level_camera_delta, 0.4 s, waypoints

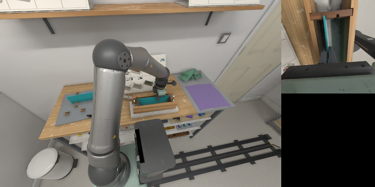R 127 572 469, 0 100 0, 15 0 -99, 4. Base. Head -100 48. Camera 1526, 0 74 67, 100 0 0

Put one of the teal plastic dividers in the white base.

R500501499500500500514 E500500
